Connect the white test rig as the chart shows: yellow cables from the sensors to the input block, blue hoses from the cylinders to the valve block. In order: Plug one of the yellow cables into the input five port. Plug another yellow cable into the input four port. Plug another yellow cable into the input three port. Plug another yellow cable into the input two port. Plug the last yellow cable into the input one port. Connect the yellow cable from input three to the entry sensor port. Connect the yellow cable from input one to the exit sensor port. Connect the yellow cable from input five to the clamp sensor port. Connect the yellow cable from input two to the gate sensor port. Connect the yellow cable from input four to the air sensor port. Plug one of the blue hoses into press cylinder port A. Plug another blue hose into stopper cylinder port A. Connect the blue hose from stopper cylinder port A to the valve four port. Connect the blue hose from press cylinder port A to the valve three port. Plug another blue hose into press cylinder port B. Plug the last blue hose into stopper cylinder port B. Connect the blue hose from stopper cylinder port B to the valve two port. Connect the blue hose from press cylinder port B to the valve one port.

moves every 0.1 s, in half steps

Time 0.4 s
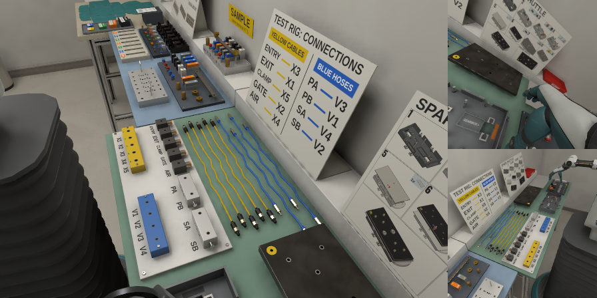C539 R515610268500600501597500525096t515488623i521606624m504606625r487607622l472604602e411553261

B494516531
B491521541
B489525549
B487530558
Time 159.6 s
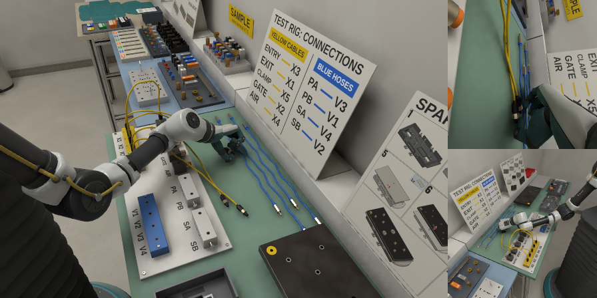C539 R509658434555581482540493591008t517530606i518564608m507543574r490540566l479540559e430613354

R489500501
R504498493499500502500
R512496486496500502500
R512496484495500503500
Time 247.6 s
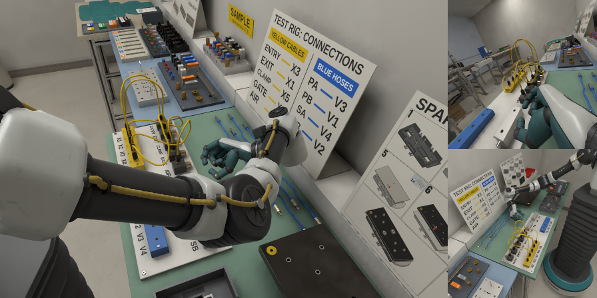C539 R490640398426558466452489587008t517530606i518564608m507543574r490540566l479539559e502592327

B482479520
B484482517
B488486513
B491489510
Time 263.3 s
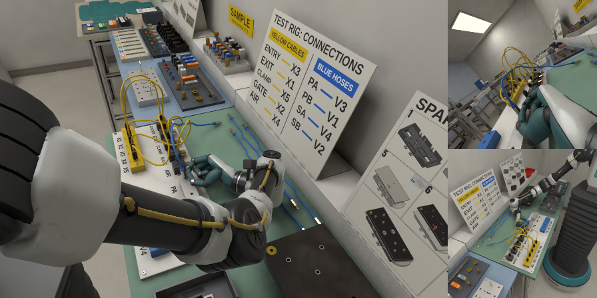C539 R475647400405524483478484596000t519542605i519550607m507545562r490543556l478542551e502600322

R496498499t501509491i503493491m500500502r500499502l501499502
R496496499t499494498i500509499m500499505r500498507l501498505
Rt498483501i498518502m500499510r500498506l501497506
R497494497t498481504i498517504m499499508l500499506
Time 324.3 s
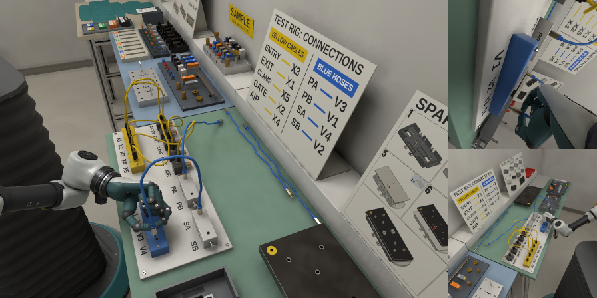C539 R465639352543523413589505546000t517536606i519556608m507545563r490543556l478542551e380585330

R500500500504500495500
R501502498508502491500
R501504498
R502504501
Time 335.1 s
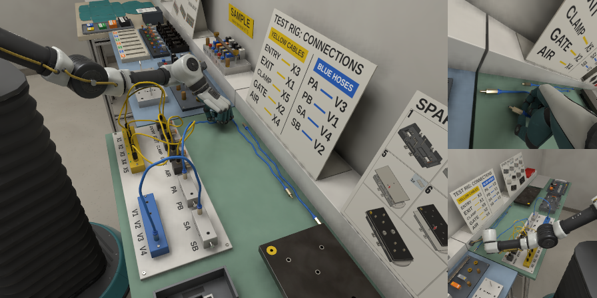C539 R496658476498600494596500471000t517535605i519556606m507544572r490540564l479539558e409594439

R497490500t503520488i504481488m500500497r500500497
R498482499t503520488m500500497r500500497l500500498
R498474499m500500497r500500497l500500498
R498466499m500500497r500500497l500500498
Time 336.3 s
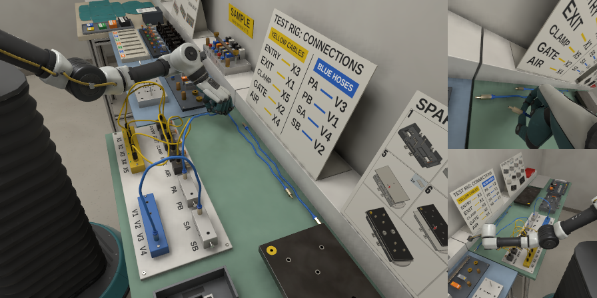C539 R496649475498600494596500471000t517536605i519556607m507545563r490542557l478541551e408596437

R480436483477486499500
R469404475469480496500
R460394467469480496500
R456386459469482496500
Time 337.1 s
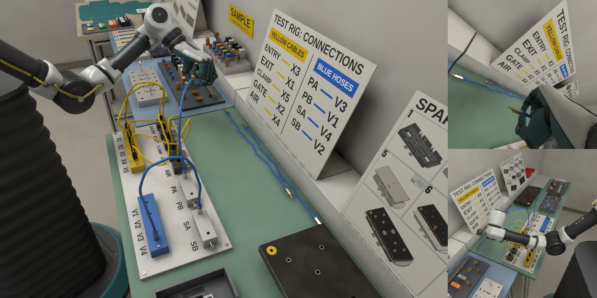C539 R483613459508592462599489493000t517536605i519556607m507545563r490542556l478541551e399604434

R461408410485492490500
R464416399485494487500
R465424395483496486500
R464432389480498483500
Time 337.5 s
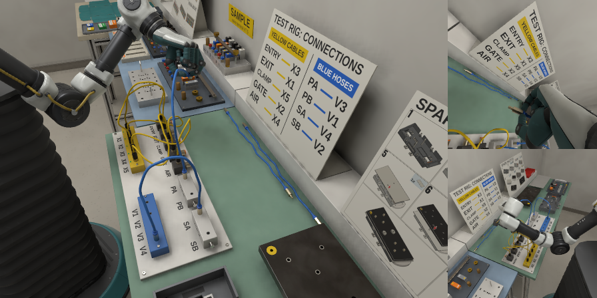C539 R477597440517587454598481499000t517536605i519556607m507545563r490542556l478541551e398609424

R463440388480500480500
R458452384476500482500
R455460381470502482500
R453476384464502484500
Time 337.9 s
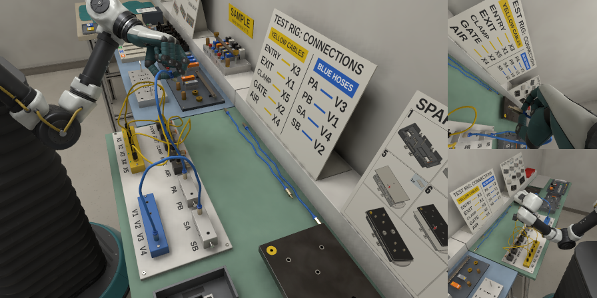C539 R470587417527577442595469504000t517536605i519556607m507545563r490542556l478541551e397614406

R450490384458502487500
R447512387453500493500
R450536390448498499500
R461564399445496505500
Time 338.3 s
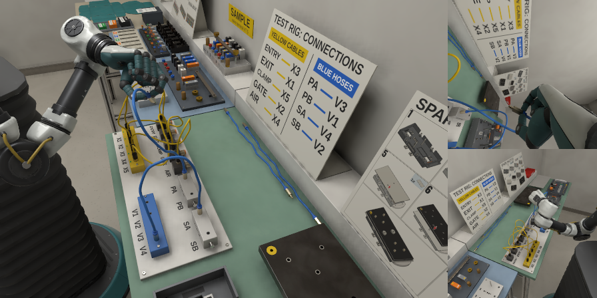C539 R461588394532554422593466514000t517537605i519556607m507545563r490542556l478541551e389613374

R474584408447492509500
R487600417451488513500
R498608424460484515500
R507612429470480516500
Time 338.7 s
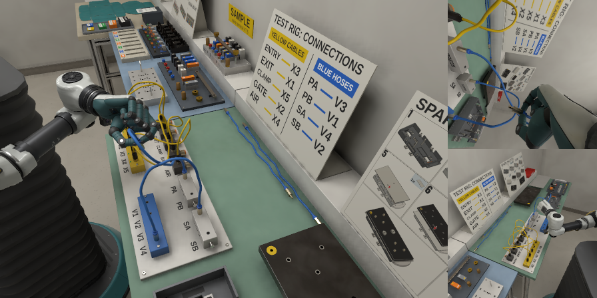C539 R458606376535529411593480530000t517537605i519556607m507545563r490542556l478541551e379599344

R513610434478476516500
R516602439487476515500
R515592447492476515500
R512578462497482513500t505520488r500501500
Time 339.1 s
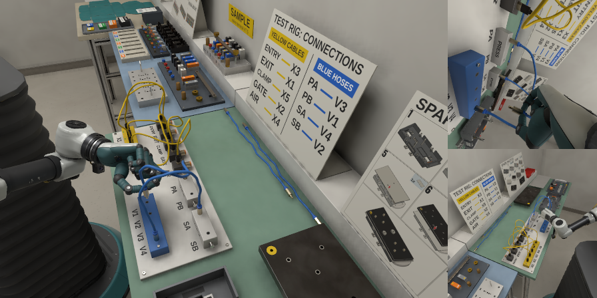C539 R461626363546523414588493546000t517537605i519556607m507545563r490542556l478541551e378586331

R506564478499488510500
R501546493
R500532500
R500516503
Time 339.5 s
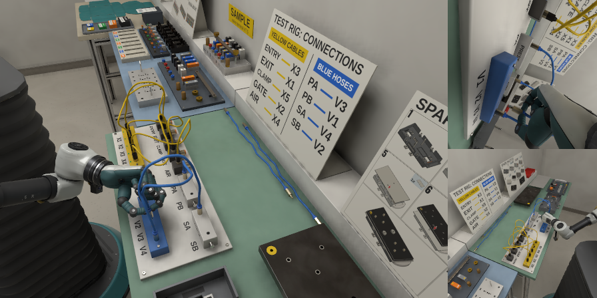C539 R462637360550525417586497551000t518536605i519556607m507545563r490543556l478541551e375587331

hold
hold
hold
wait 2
R500498506
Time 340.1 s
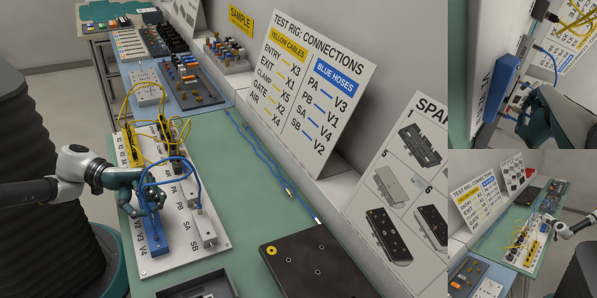C539 R462637360550525417586497551000t518536605i519556607m507545563r490543556l478541551e375588332

R502498507
hold
hold
hold
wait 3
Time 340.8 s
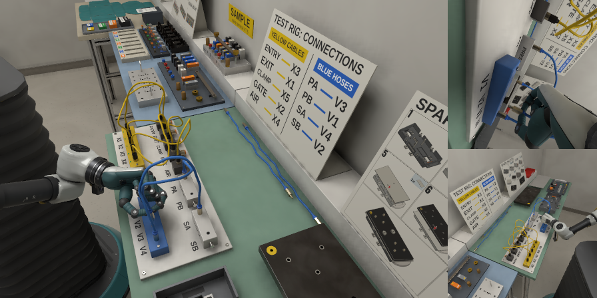C539 R462638361550525417586497551000t518536605i519556607m507545563r490543556l478541551e375588332

R500502500501508508500
R500506497501514514500
R501508498
R500508500
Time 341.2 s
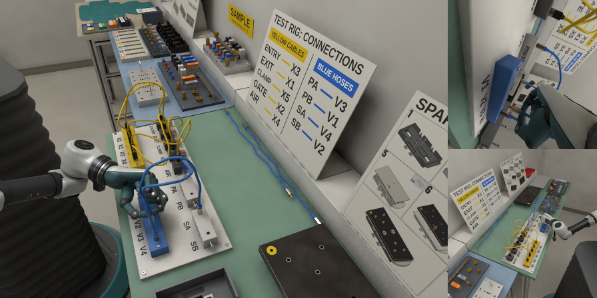C539 R462639360543528414589502546000t519536605i519556607m507545563r490543556l478541551e376590333

R499510502499502502500
R499508502
R500506503
R500506503
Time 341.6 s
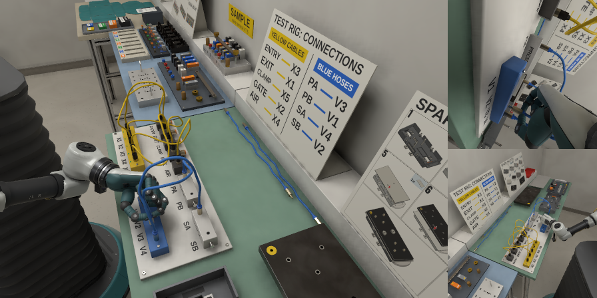C539 R462641359542528414589503545000t519536605i519556607m507545563r490543556l478541551e375591335

R500506503
R500504503
R500502503
R500502503
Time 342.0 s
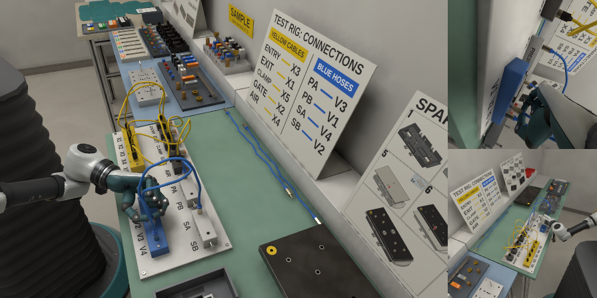C539 R462642360542528414589503545000t519537605i519556607m507545563r490543556l478541551e374592335

hold
hold
hold
R500502500500500500500t503522486i505479484
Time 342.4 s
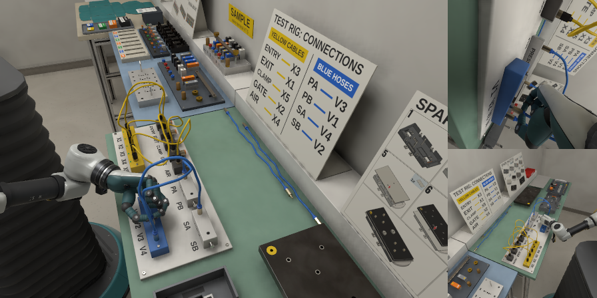C539 R462642360542528414589502545000t518537605i519556607m507545563r490543556l478541551e374592336

R498504499501500498500t503522485i505478483
R498506499
R497510500501500498500
R497512500
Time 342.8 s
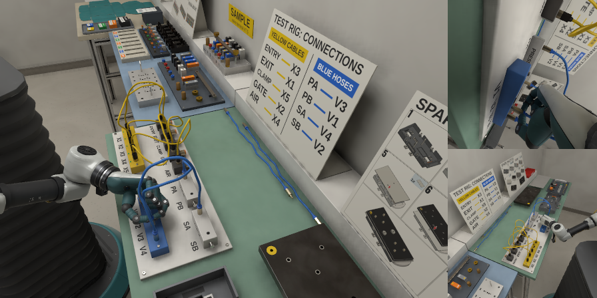C539 R462643360543529414589501545000t517537605i519556607m507545563r490543556l478541551e374593336

R497512497
R497514497500500500500
R497518497501500498500
R495518496
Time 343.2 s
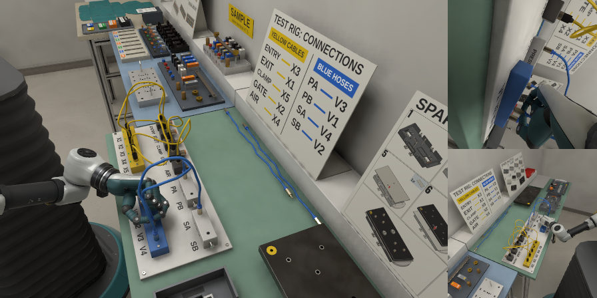C539 R462645360544529415589498546000t516537605i519556607m507545563r490543556l478541551e373594336

R497518495
hold
hold
hold
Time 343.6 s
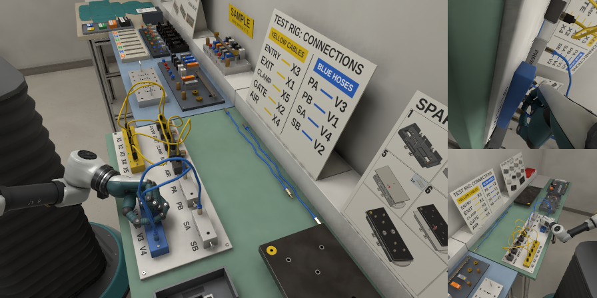C539 R462646360544529415589498546000t516537605i519557607m507545563r490543556l478541551e373594337

R497504497t504517489i504482488
R500500500t501506497i501493497
R502496501t500499500i500501500
R502494504t500497500i500503500
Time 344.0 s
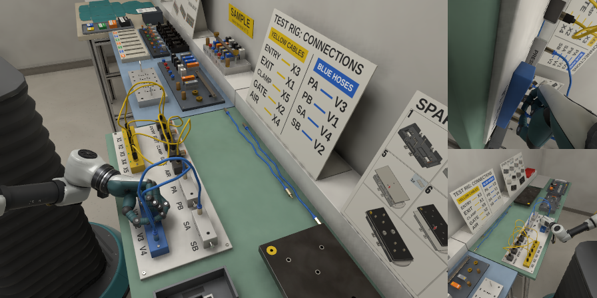C539 R462645360544529415589499545001t515536605i518558608m507545563r490543556l478541551e373594337

R500492506498500499500t500495500i499504500
R498490511t501493501i499506500m500499505r500498503l500500503
R485480529t502494501m500499506r500499503l500499503
R473470549499500502500t502499501m499500506r500498507l501498506
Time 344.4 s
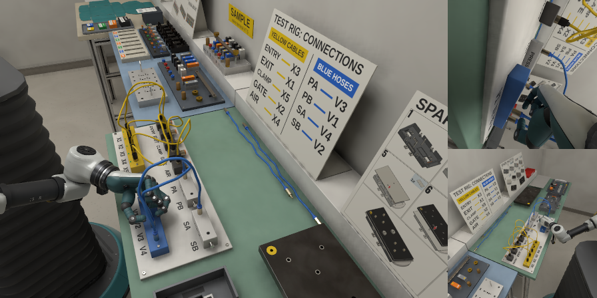C539 R461643363544529415589499545011t517528606i518564608m507544568r490542559l478541553e372595338

R463460558502494510500m499500506r500500504l500499504
R460454558504488517500m500499505r500500502l500500503
R469448547496494510500i500499500r500500502l500500502
R486444538488504495500i500499500m500500502
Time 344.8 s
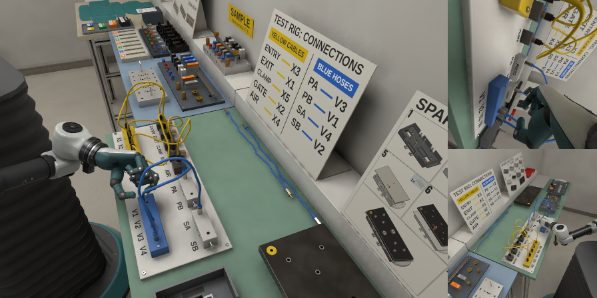C539 R454635373545531416587505549009t517530606i518564608m507543573r490541563l478540558e366597339

R491452540492510488500r500500502
R489466546502508489500r500500502l501500501
R490482536
R494492516503500497500r500499501
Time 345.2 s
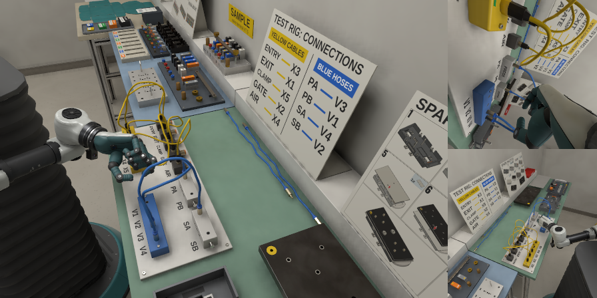C539 R452629379543528414589499545008t517530606i518564608m506543574r490541566l479540559e361605349

hold
hold
R500498503
B499499500
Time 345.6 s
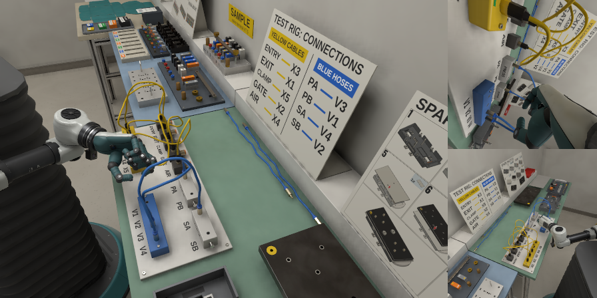C539 R452629379544528415589499545008t517530606i518564608m506543574r490540566l479540559e361604348

B494497502
B488493504
B481489506
B475486508
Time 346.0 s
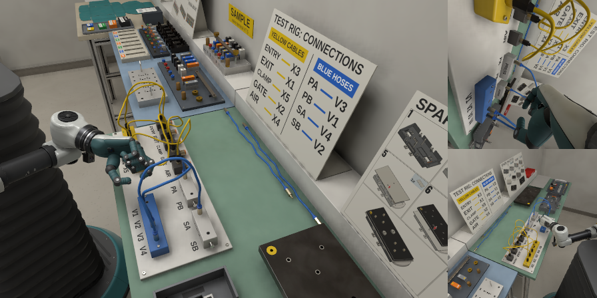C539 R452629375545528415589499546008t517530606i518564608m506543574r490540566l479540559e361604344

B470483509
B465480511
B462478512
B460477513
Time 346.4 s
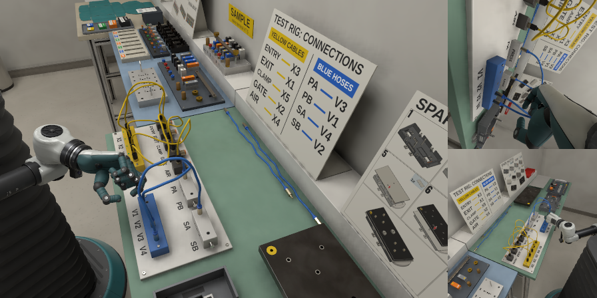C539 R449629362548528417587499549008t517530606i518564608m506543574r490540566l479540559e360604329

B457475513
B457475513
B457475514
B460477513
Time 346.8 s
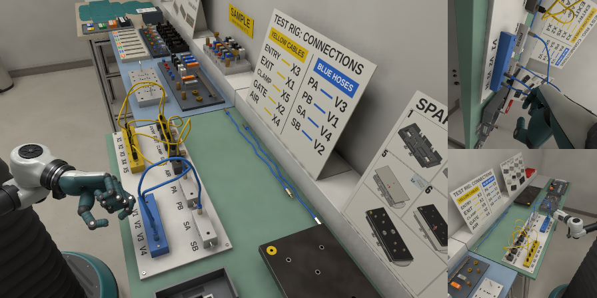C539 R447629346551528419585499553008t517530606i518564608m506543574r490540566l479540559e359604310

B461478512
B466481511
B470483510
B475486508
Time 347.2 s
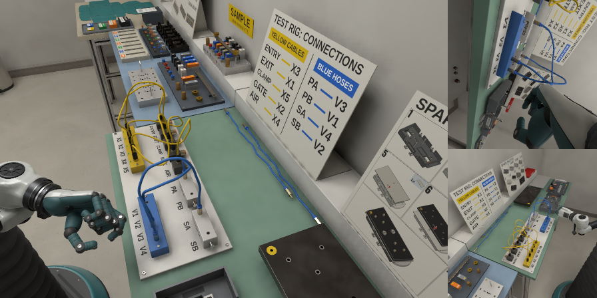C539 R446629334553528420583499555008t517530606i518564608m506543574r490540566l479540559e359605295

B481489506
B488493504
B494496502
B498498501
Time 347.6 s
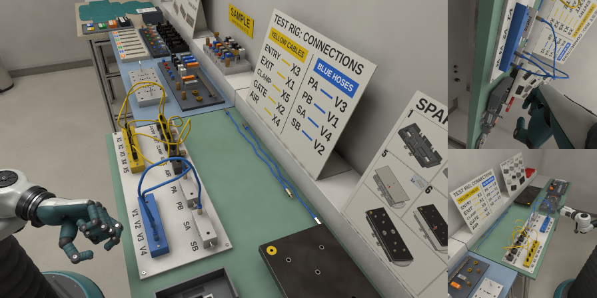C539 R446629330554528421583499556008t517530606i518564608m506543574r490540566l479540559e359605289

B499496503
B497493506
B495489509
B494486512
